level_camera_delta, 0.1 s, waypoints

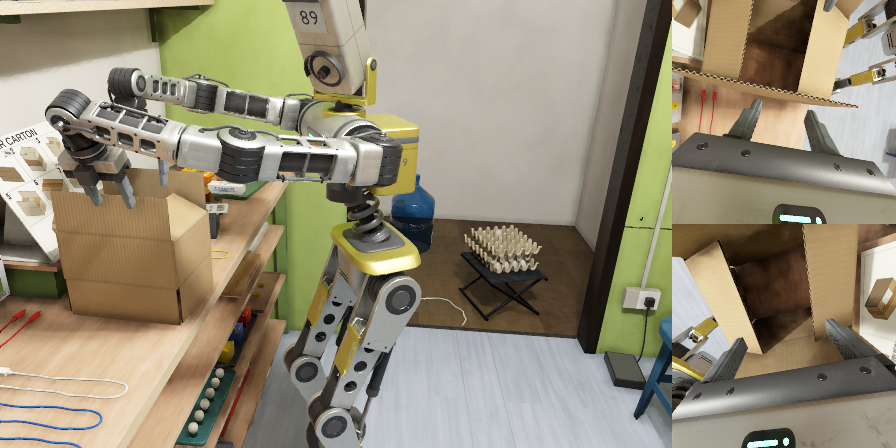R -436 387 1192, 0 100 -2, -98 0 18, 110. L -432 381 1032, 7 91 41, 98 0 -18, 60. Base. Camera 675, 1 38 92, 100 -1 0

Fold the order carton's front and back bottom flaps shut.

R500513497501500500500 L495498501501500500500 B500500500
